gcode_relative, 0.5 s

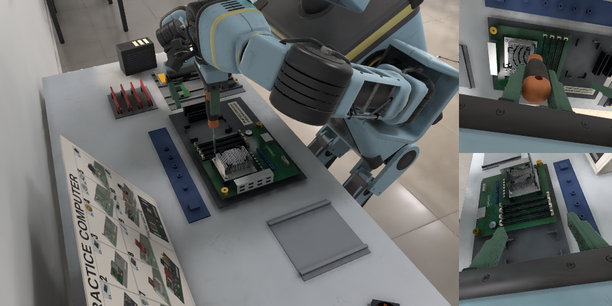R 397 -137 130, 0 82 -57, 100 1 0, 90. L 405 25 215, 0 -1 -100, -9 -100 1, 32. Base. Camera 659 735 732, -29 -69 -66, -92 40 -2

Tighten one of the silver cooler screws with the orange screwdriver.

T2 G91 G1 X-0.5 Y0.7 Z-4.6 A0.0 B0.0 C0.0 S0.0
